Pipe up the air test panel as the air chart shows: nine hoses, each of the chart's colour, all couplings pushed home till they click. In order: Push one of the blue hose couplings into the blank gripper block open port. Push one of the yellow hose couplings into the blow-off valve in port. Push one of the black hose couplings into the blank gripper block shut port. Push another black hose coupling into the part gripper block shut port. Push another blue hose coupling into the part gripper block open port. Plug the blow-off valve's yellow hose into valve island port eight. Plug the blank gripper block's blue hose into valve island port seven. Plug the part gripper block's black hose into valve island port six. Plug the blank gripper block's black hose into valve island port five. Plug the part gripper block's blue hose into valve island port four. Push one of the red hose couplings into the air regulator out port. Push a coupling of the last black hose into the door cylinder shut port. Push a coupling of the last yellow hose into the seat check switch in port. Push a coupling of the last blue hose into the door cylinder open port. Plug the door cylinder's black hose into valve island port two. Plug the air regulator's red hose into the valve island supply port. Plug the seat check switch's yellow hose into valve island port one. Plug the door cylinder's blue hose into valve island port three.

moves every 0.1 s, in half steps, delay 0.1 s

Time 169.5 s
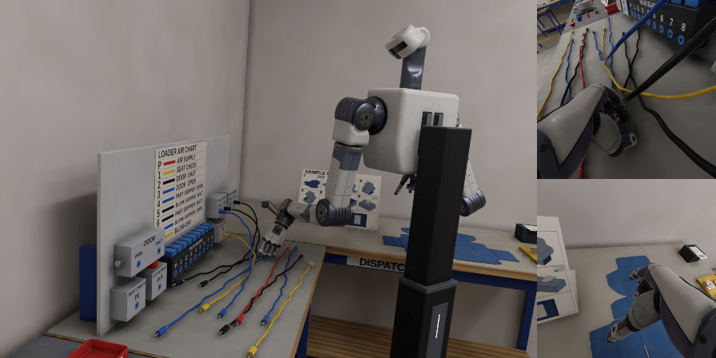C510 R668589750477593528578500562072t515488623i515605624m506543574r490540566l478539560e699578656 L501646655463593508523500597006t518469606i519439607m506457574r490460566l479461559e560586604

L548500476
L533484484i498497501
L515468492500504500500
L505464488500528500500i500500499
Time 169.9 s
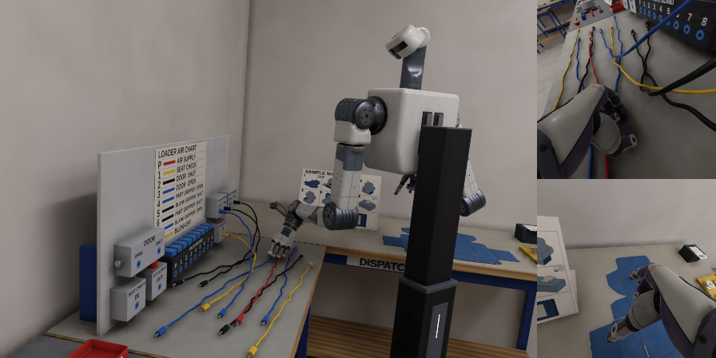C510 R668589750477593528578500562072t515488623i515605624m506543574r490540566l478539560e699578656 L510645651463593509523500597009t517470606i518436608m506457575r490460566l478461560e565587598

L507470480498556499500i500501499
L511474472500574497500e477492375
L508476473500578497500i500501500
L504484474498580499500
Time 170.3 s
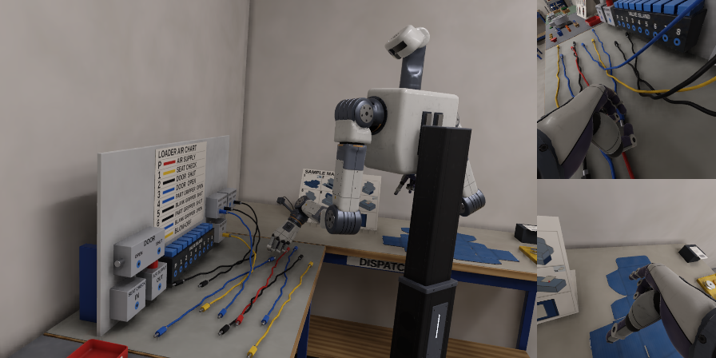C510 R668589750477593528578501562072t515488623i515605624m506543574r490540566l478539560e699578656 L511638648469593519552500585009t517470606i518436608m506457575r490460566l478461560e564587582

L500492479500578500500
L494500479500578500500e428450388
L492506479500578500500e414440398
L490508478500578500500e408428408
